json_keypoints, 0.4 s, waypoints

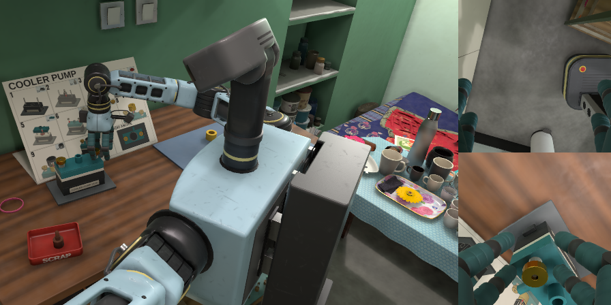R 548 -207 116, 0 0 -100, -51 86 0, 35, tips 18 -26 131, 19 26 131, -19 26 131, -19 -26 131. L 337 472 221, 0 0 -100, 0 -100 0, 112, tips 19 66 131, 19 -66 131, -19 -66 131, -19 66 131. Base. Camera -160 576 811, 32 -78 -55, -89 -44 11
{"right": {"points": [547.6, -207.2, 236.2, 562.1, -231.2, 116.3, 533.8, -183.5, 116.2], "thumb": [18.4, -25.7, 131.0], "index": [18.6, 25.9, 131.0], "middle": [-18.6, 26.3, 131.1], "ring": [-18.6, -26.2, 131.0]}, "left": {"points": [337.5, 471.9, 340.7, 337.3, 405.8, 220.9, 337.4, 537.5, 220.6], "thumb": [18.6, 66.1, 131.0], "index": [18.6, -66.1, 131.0], "middle": [-18.6, -66.1, 131.0], "ring": [-18.6, 66.1, 131.0]}, "base": [0.0, 0.0, 0.000]}

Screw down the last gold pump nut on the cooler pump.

{"right": {"points": [560.5, -215.8, 236.3, 587.5, -221.1, 116.3, 533.1, -210.2, 116.4], "index": [18.6, 25.7, 131.1], "middle": [-18.6, 26.8, 131.1], "ring": [-18.6, -26.9, 130.8]}, "left": {"points": [337.5, 472.2, 340.6, 337.3, 406.0, 220.8, 337.4, 537.7, 220.5]}, "base": [0.1, 0.0, 0.000]}
